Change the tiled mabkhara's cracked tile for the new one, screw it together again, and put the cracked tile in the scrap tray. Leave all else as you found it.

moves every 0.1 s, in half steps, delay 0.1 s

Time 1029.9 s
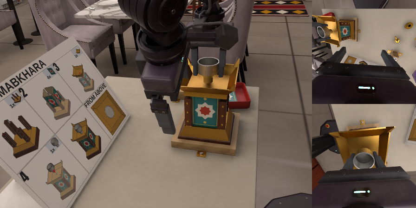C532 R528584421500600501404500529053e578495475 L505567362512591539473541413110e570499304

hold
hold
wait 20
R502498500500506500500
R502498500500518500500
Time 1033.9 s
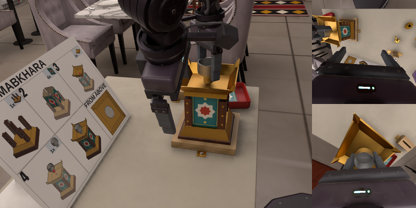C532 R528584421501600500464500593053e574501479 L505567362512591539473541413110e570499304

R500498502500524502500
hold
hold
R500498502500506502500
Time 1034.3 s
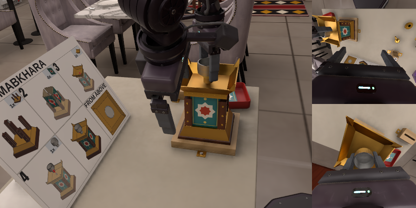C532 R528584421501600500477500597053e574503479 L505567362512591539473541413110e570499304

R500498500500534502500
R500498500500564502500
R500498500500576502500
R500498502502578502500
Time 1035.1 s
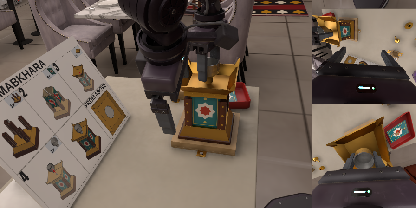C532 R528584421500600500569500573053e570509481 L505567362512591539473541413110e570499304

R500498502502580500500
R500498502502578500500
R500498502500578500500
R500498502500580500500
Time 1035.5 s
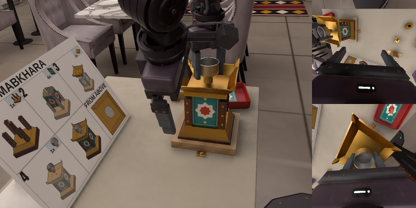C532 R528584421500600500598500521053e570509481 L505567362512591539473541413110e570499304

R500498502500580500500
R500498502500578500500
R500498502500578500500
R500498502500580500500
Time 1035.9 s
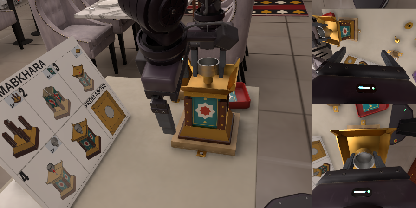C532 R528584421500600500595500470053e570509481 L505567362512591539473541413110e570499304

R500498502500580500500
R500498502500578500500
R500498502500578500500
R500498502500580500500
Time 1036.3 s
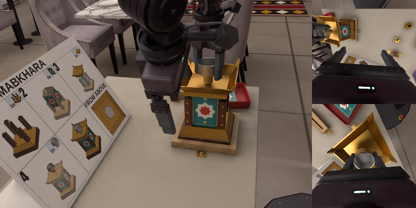C532 R528584421500600500556500417053e570509481 L505567362512591539473541413110e570499304

R500498502500574500500
R500498502500546500500
hold
hold
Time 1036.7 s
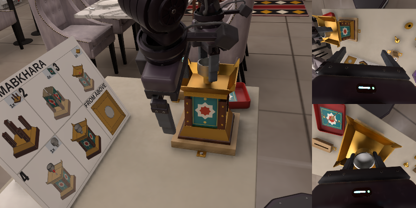C532 R528584421500600500524500403053e570509481 L505567362512591539473541413110e570499304

hold
R502498502500500500515
hold
hold
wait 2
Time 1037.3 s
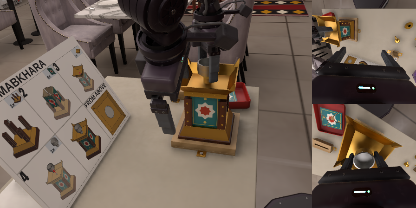C532 R527584421500600500523500403068e570509481 L505567362512591539473541413110e570499304

hold
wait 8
R504500500500486500500
R504500500500462500500
R504498502500444500500
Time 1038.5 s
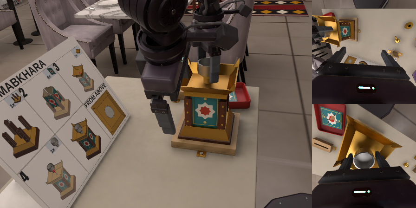C532 R528585421500600500532500405068e570509481 L505567362512591539473541413110e570499304

R504498502500440500500
R502500502500440500500
R502500502500440500500
R504498502500440500500
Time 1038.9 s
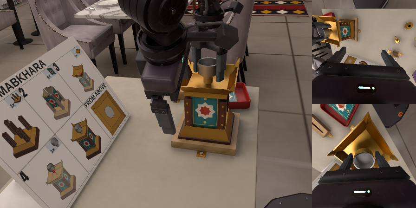C532 R528585421501600500566500425068e571507480 L505567362512591539473541413110e570499304

R504498502500440500500
R504498502500440500500
R504498502500440500500
R502500502500440500500
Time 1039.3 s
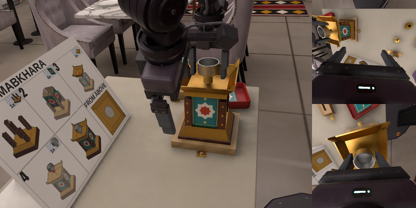C532 R528584421501600500593500463068e572505480 L505567362512591539473541413110e570499304

R502500502500440500500
R502498502498440500500
R502498502498440500500
R502498502500440500500
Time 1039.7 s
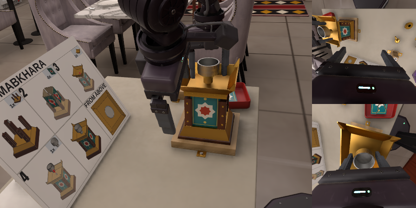C532 R528584421501600500599499514068e574503479 L505567362512591539473541413110e570499304

R504498502500440500500
R504498500500440500500
R502500502500440500500
R502500502500440500500
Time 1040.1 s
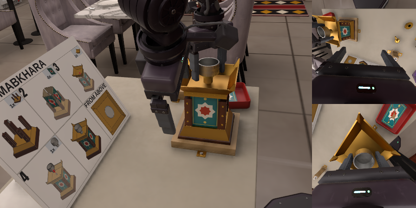C532 R528584421501600501585499552068e575501478 L505567362512591539473541413110e570499304

R502498502500440500500
R504498502500440500500
R504498502500440500500
R502498502500440500500
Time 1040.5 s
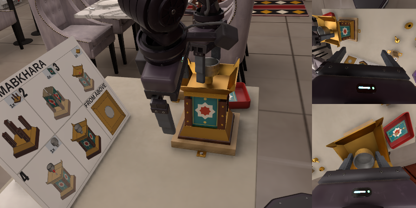C532 R528585421501600501548499588068e577497476 L505567362512591539473541413110e570499304

R502498500498440500500
R502500500498440500500
R502500502500440500500
R504498502500440500500
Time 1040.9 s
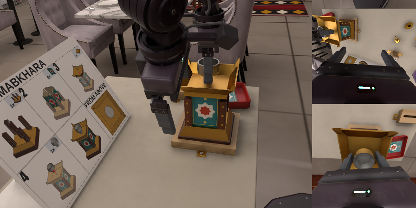C532 R528585421501600501503499600068e579495475 L505567362512591539473541413110e570499304

R504498502500454500500
R504498502500478500500
R502498502
hold
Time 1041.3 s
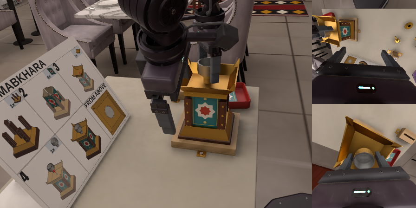C532 R528585421501600501476499597068e580493474 L505567362512591539473541413110e570499304

hold
hold
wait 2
R502500500500500502493
hold
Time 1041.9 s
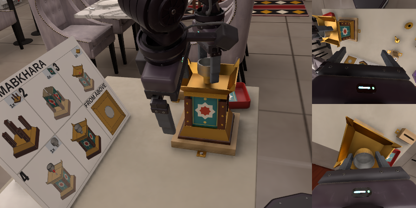C532 R528584421500600501477499597068e580493474 L505567362512591539473541413110e570499304

hold
hold
R502498502500500500493
hold
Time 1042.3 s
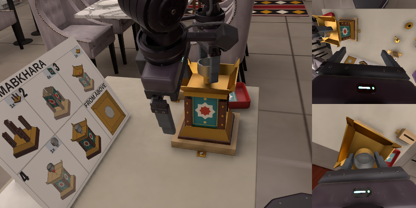C532 R528585421500600501477499597054e580493474 L505567362512591539473541413110e570499304

R504498502498500500493
hold
R504498502500500500493
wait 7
R502498502
hold
hold
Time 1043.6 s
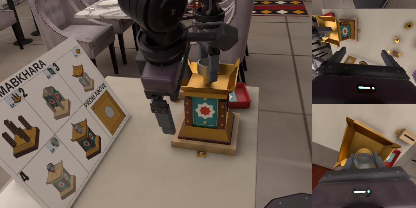C532 R528585421500600501477499597053e580493474 L505567362512591539473541413110e570499304

hold
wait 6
R502498502500518500500
R502498502500550500500
R502498502500572500500
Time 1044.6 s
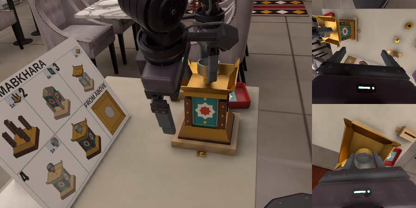C532 R528585421500600501487499599053e580494475 L505567362512591539473541413110e570499304

R502498502500576500500
R502498502500576500500
R504498502500578500500
R504498502500578500500
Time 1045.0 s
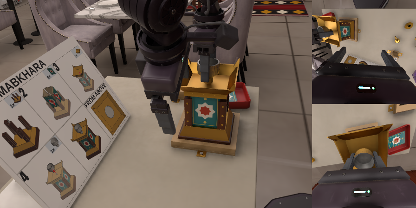C532 R528585421500600501544499590053e576498477 L505567362512591539473541413110e570499304

R504498502500578500500
R504498502500578500500
R504498502500578500500
R504498502500578500500
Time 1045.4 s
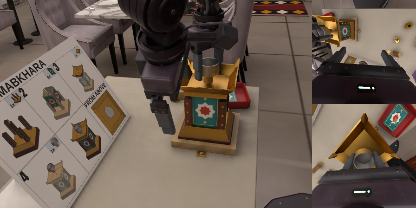C532 R528585421501600500587499549053e574503479 L505567362512591539473541413110e570499304

R504498502500578500500
R504498502500578500500
R502498502500578500500
R502498502502578500500
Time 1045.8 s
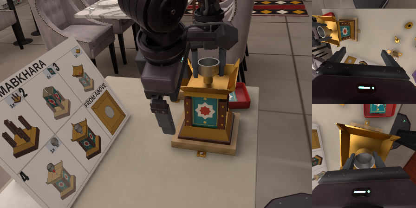C532 R528585421501600500600499491053e571507481 L505567362512591539473541413110e570499304

R502498502502578500500
R502498502500578500500
R502498500500578502500
R502498500500578502500
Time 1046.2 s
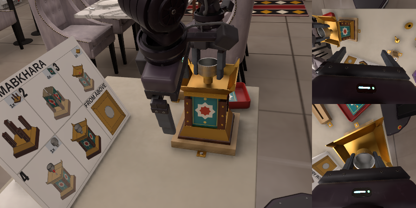C532 R528585421501600500572500431053e570509481 L505567362512591539473541413110e570499304

R502498502500578502500
R502498502500578502500
R502498502500560502500
R502498502500528500500
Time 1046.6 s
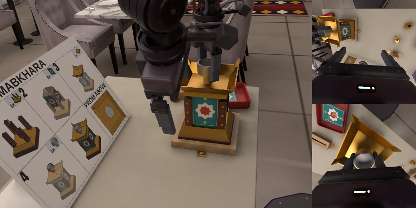C532 R528585421500600500526500404053e570510482 L505567362512591539473541413110e570499304

hold
hold
R502498502500500500515
hold
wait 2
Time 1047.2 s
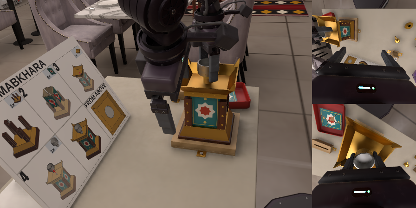C532 R528585421500600500523499403053e570510482 L505567362512591539473541413110e570499304

hold
R504500500
hold
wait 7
R502498502500486500500
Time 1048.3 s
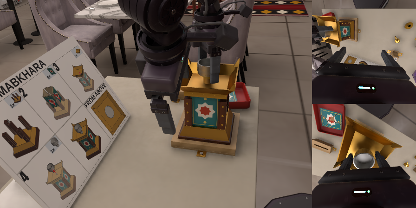C532 R528585421501600500523500403068e570510481 L505567362512591539473541413110e570499304

R502498502500462500500
R504498502500444500500
R504498502500440500500
R502500502500440500500
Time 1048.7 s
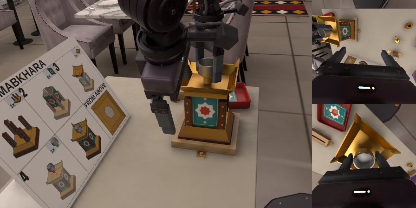C532 R528585421501600500547499412068e570508481 L505567362512591539473541413110e570499304

R502500502500440500500
R504498500500440500500
R504498500500440500500
R504500502500440500500
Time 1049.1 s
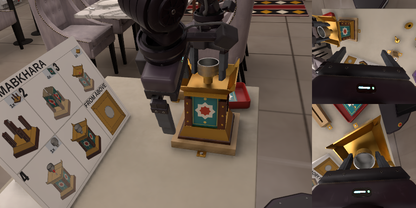C532 R528585421501600500581499442068e571507480 L505567362512591539473541413110e570499304

R502500502500440500500
R502498502500440500500
R502498502500440500500
R502498502498440500500
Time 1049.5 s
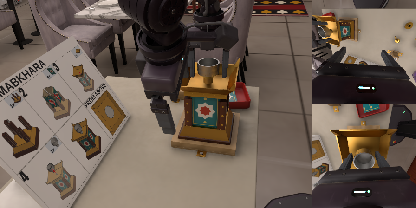C532 R528585421501600501599499485068e572504479 L505567362512591539473541413110e570499304

R504498502498440500500
R502498502500440500500
R502498502500440500500
R502498502500440500500
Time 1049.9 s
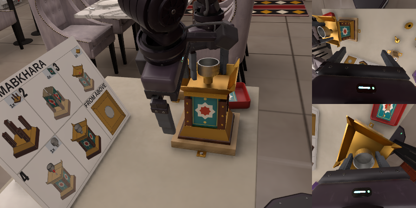C532 R528585421501600501595499531068e574502478 L505567362512591539473541413110e570499304

R502498502500440500500
R504500502500440500500
R504500502500440500500
R504498502500440500500
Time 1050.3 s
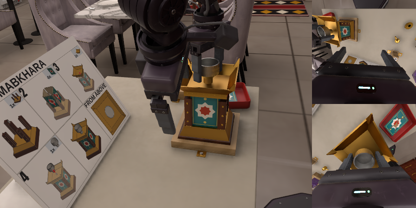C532 R528585421501600502567498574068e576499477 L505567362512591539473541413110e570499304

R502498500500440500500
R502498502500440500500
R502500502498440500500
R502500502498440500500
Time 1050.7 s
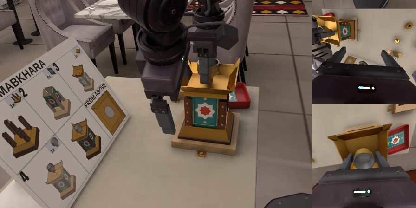C532 R528585421501600502527498596068e578496475 L505567362512591539473541413110e570499304

R502498502500440500500
R504498500500440500500
R504498500500454500500
R502498500500478500500
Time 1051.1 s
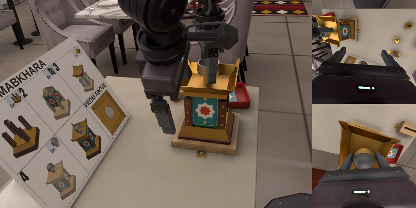C532 R528585421500600502482498598068e580493474 L505567362512591539473541413110e570499304

hold
hold
hold
hold
hold
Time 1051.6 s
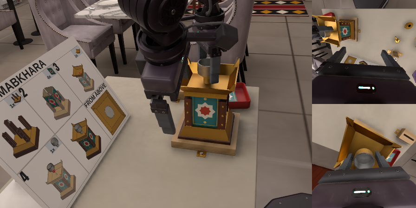C532 R528585421500600502477498597068e580493473 L505567362512591539473541413110e570499304

hold
R502500502500500502493
hold
R504498502
hold
R502498502500500500493
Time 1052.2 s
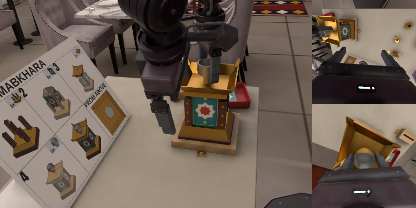C532 R528585421500600502477498597061e580493474 L505567362512591539473541413110e570499304

R502498502500500500493
R502500502500500500493
R502500502498500500493
hold
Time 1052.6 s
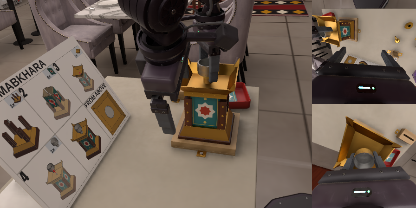C532 R528585421500600502477498597054e580493474 L505567362512591539473541413110e570499304

R502498502500500500493
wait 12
R504498502
hold
hold
hold
R504498502500518500500
R504498502500550500500
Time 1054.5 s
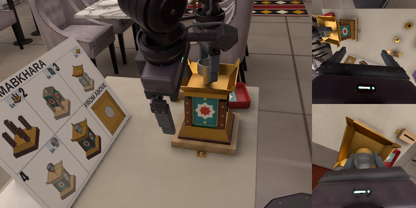C532 R528585421500600501478499598054e579494475 L505567362512591539473541413110e570499304

R504498502500570500500
R502498502500578500500
R502498502500578500500
R502498502500578500500
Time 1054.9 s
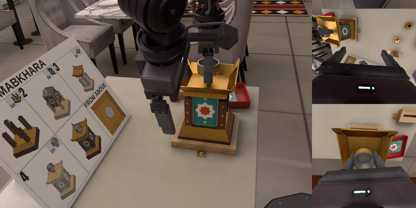C532 R528585421500600501524499597054e577497476 L505567362512591539473541413110e570499304

R502498502500578500500
R502498502500578500500
R502498502500578500500
R502498502502578500500
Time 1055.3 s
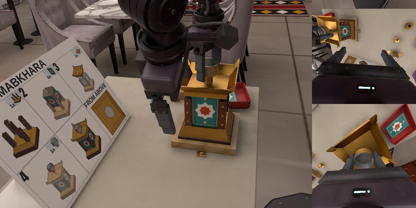C532 R528585421501600501579499561054e573503479 L505567362512591539473541413110e570499304

R502498502502578500500
R504498502500578500500
R504498502500578500500
R504498502500578500500
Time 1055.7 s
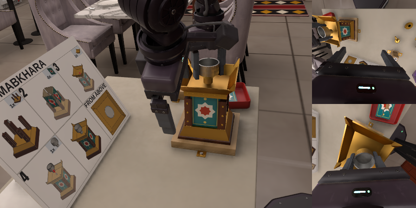C532 R528585421501600500599499513054e572506480 L505567362512591539473541413110e570499304

R504498500500578500500
R502498500500578500500
R502498500500576500500
R502498502500578500500
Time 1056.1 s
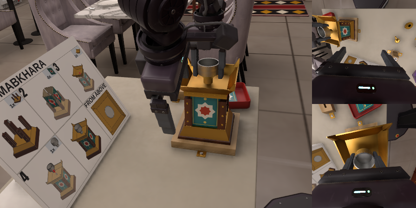C532 R528585421501600500586499449054e570510481 L505567362512591539473541413110e570499304

R504498502500578502500
R504498502500578502500
R504498502500578500500
R504498502500560500500
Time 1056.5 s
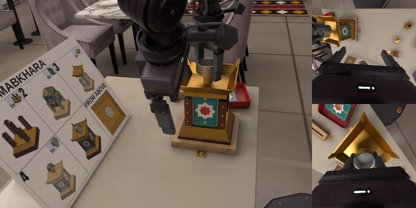C532 R528585421500600499542499409054e570510482 L505567362512591539473541413110e570499304

R504498502500528500500
hold
hold
R504498502500500500514
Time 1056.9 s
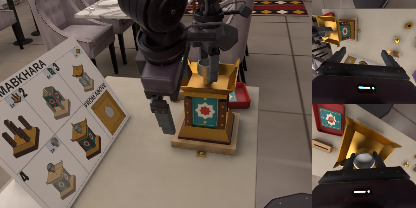C532 R528585421500600499523499403053e570510482 L505567362512591539473541413110e570499304

hold
hold
hold
hold
hold
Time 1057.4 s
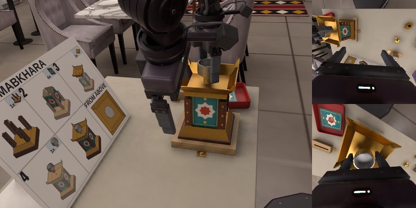C532 R528585421500600499523499403067e570510482 L505567362512591539473541413110e570499304

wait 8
R502500502500486500500
R502500502500462500500
R502498500500444500500
R502498500500440500500
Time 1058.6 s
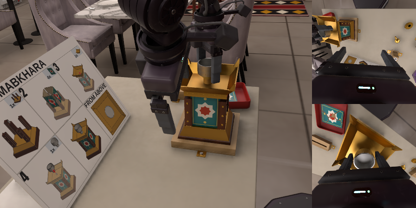C532 R528585421501600499536499407067e570509482 L505567362512591539473541413110e570499304

R504498502500440500500
R504498502500440500500
R504498502498440500500
R502498502500438500500
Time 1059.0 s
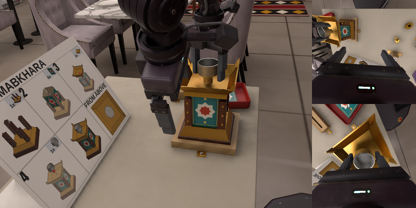C532 R528585421501600500578499437067e571507481 L505567362512591539473541413110e570499304

R502500502500440500500
R502500500500440500500
R504498502500440500500
R504498504500440500500
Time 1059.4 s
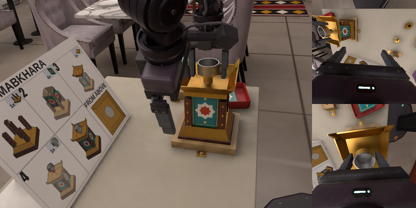C532 R528585421502600500596498474067e572505480 L505567362512591539473541413110e570499304

R502498502500440500500
R502498500500440500500
R502498502500440500500
R502500502498440500500
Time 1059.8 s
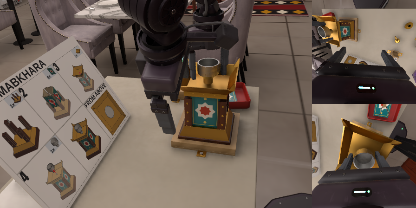C532 R528585421502600501597498525067e574502478 L505567362512591539473541413110e570499304

R504500502498440500500
R502498502500440500500
R502498502500440500500
R504498500500440500500
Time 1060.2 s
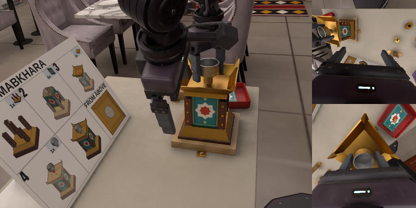C532 R528585421502600501575498566067e575500477 L505567362512591539473541413110e570499304

R504498502500440500500
R502500502500440500500
R502500502500440500500
R502498500498440500500
